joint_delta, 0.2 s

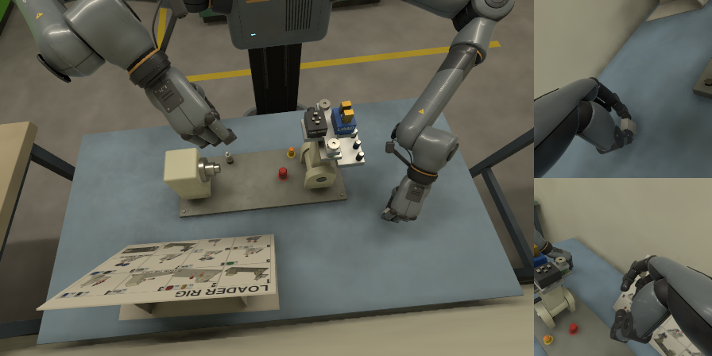R joints 93 97 -76 109 -58 55 -162, 505 -152 347, -13 35 -93, 94 34 0, 17, tips 17 23 107, 26 69 109, 6 44 75, -13 40 66. L joints 49 74 -68 106 58 -35 31, 621 245 27, 3 -2 -100, -90 43 -4, 4, tips 16 -31 123, 25 -59 124, 6 -44 66, -13 -41 58. Torso joints 555. Base. Camera 792 -75 752, -40 -1 -92, 10 99 -5

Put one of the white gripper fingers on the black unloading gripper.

R500500500500500500500499t500500500i500500500m500500499r500500500 L504504502504506496498496t503485495i499515494m500500498r500500499
